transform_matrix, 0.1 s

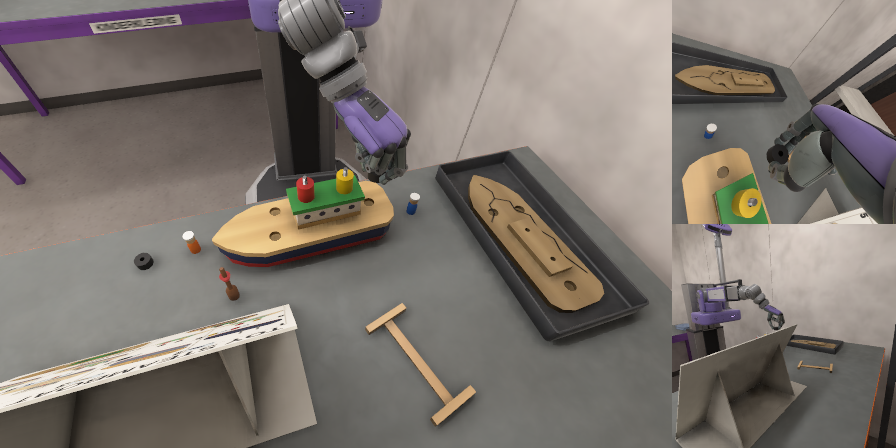R 709 61 194, 1 0 -100, 70 71 1, 22, tips 15 27 122, 24 64 123, 6 63 123, -8 28 65, -17 31 57. Base. Camera 1102 -80 574, -61 11 -79, 17 99 1
matrix: -0.713 0.702 0.009 0.709 0.702 0.713 -0.001 0.061 -0.007 0.006 -1.000 0.194; gripper: 0.022; thumb: 0.015 0.027 0.122; index: 0.024 0.064 0.123; middle: 0.006 0.063 0.123; ring: -0.008 0.028 0.065; little: -0.017 0.031 0.057
base: 0.000 0.000 0.000

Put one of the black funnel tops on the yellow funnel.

matrix: -0.829 0.560 0.000 0.676 0.560 0.829 -0.001 0.023 0.000 -0.001 -1.000 0.203; gripper: 0.007; thumb: 0.017 0.041 0.118; index: 0.023 0.055 0.121; middle: 0.006 0.058 0.121; ring: -0.008 0.028 0.063
